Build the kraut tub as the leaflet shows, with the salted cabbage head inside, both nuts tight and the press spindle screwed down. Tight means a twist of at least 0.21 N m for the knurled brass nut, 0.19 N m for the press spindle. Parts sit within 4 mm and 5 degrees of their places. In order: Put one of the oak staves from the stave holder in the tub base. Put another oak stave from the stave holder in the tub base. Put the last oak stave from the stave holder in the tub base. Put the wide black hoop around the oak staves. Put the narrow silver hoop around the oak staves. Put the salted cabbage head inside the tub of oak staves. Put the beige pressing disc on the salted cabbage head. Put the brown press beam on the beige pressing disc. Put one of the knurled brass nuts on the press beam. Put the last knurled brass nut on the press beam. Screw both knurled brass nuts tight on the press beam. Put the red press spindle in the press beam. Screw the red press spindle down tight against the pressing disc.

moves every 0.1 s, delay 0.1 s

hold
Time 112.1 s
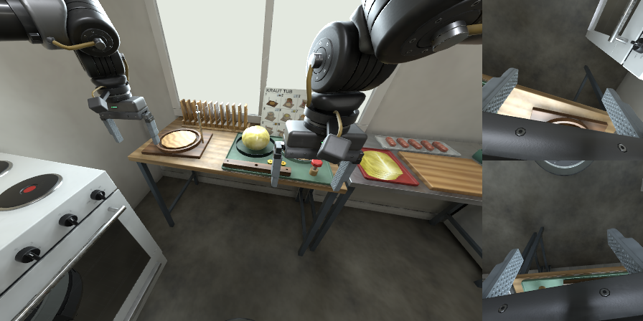C538 R532562306500600500400500509110e593493293 L421566355500600500400500509110e394497299

L500498499
L499495499
L499494499501500500500
hold
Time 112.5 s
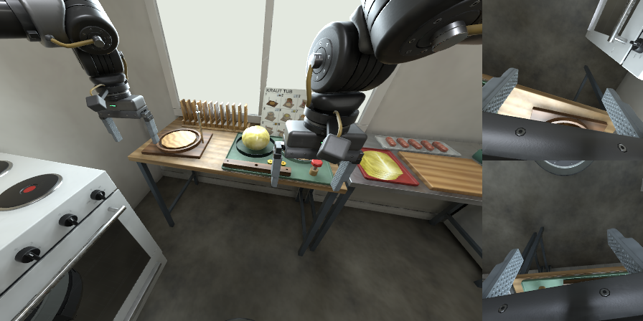C538 R532562306500600500400500509110e593493293 L421565355500600500400500509110e395496299

hold
hold
R500499500
R500496500e500496500 L501496500e500495500
R500490499e500490500 L500489499e500489500
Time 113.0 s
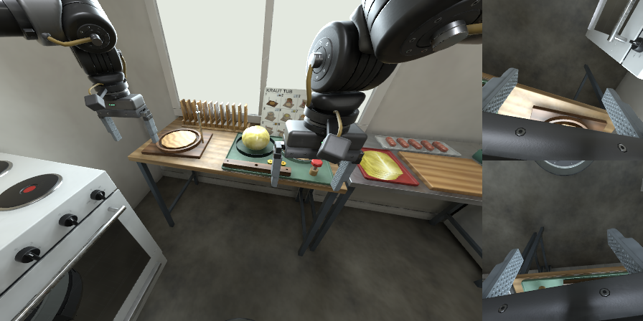C538 R532562306500600500400500509110e593494292 L421565355500600501400500509110e394496298

R500483499e500483500 L500482499e500483500
R500477499e500479499 L500477499e501479499
R500474500e500476498 L500474500e503476499
R500475500e500477498 L500475500e502477499
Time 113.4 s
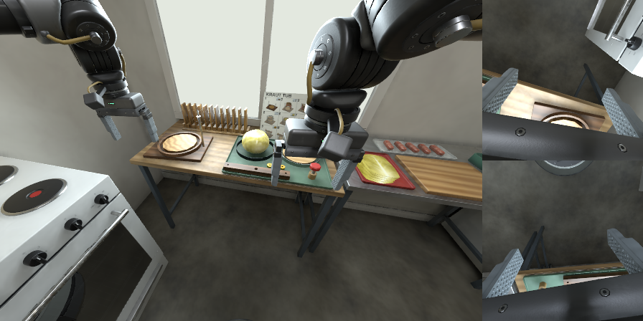C538 R532561306500600500400500509110e593494292 L421563355500600501400500509110e395496298

R501478500e500479499 L501478500e501479500
R500479500e500480500 L501479500e500479500
R500480500e500480500 L500480500e500479500
R500480500e500479500 L500479500e500479500
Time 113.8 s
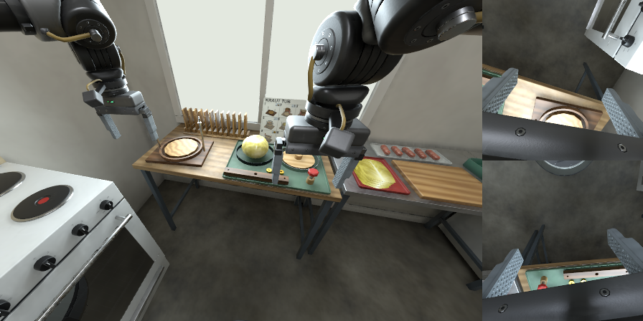C538 R532560306500600500400500509110e593494292 L421563355500600501400500509110e395496298

R500480500e500479500 L500480500e499480500
R500479500e500479500 L500479500e499479500
R500479500e500479501 L500479500e499479500
R500479499e500479501 L500478500e499478500
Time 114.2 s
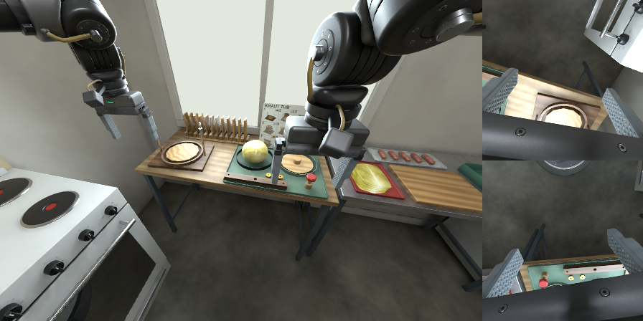C538 R532560306500600500400500509110e593494292 L421563355500600501400500509110e395496298

R500480499e500479501 L500480499e499479500
R500483500e501481502 L500483499e498481501
R500489500e501487503 L500489500e497487501
Le498494501
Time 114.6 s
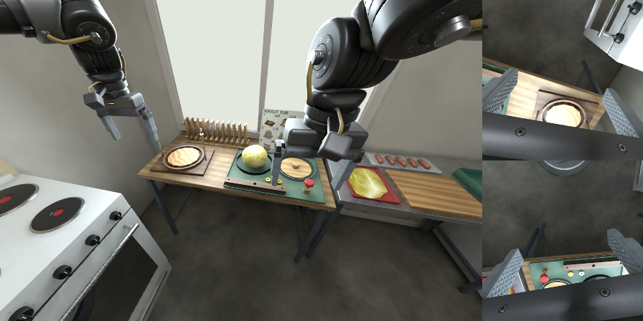C538 R532561306500600500400500509110e593494292 L421564355500600501400500509110e395496298

hold
hold
hold
hold
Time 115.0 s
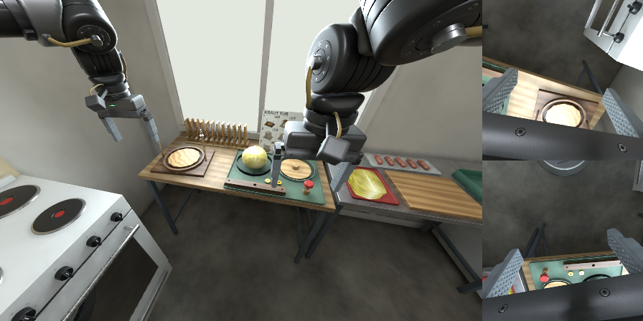C538 R532562306500600500400500509110e593494293 L421565355500600501400500509110e394496298

hold
L499499500500500499500
L497497500
L494495499502499498500
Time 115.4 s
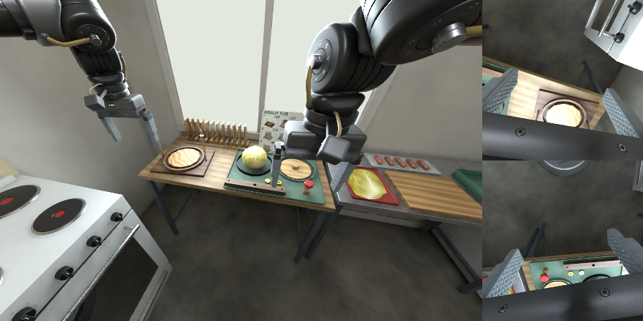C538 R532562306500600500400500509110e593494293 L421565355501600501400501509110e394496298

L491493498503498498500
L488491497503498497500
L485490497504498496500e485498484
L483489497505498495500e481498480
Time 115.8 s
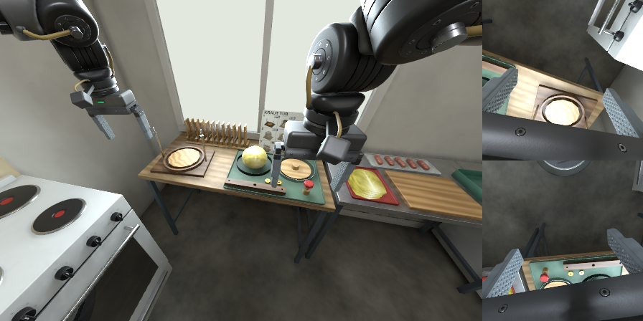C538 R532562306500600500400500509110e593494293 L417562354505600505400504507110e390496295

L482487496506498494500e478500478
L480486494506498494500e475502476
L478486493507498493500e473505473
L477487492508498492500e471508470
